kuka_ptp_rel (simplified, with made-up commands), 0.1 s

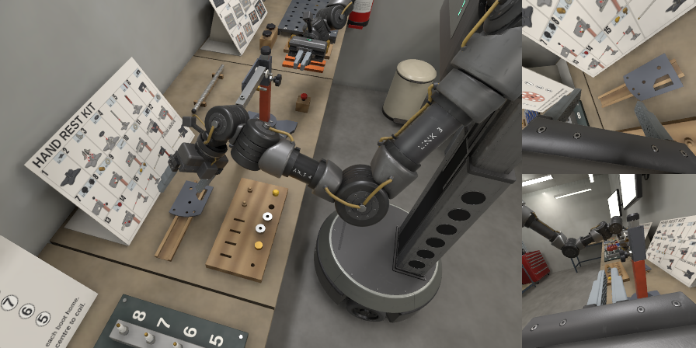R joints 58 37 -103 95 12 31 -124, 468 -9 226, 1 100 0, 100 -1 1, 10. L joints 23 25 -6 90 -17 -82 -20, 626 456 140, 47 37 -80, -50 -63 -59, 96. Torso joints 879. Base. Camera 295 856 771, 20 -61 -77, -95 -33 1

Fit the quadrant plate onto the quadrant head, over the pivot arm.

R: PTP_REL {A1 0.03, A2 0.04, A3 -0.04, A4 0.22, A5 -0.01, A6 -0.19, A7 -0.09}
R: GRIP(9.8)
L: PTP_REL {A1 -0.05, A2 -0.09, A3 0.21, A4 0.04, A5 -0.18, A6 -0.11, A7 -0.30}
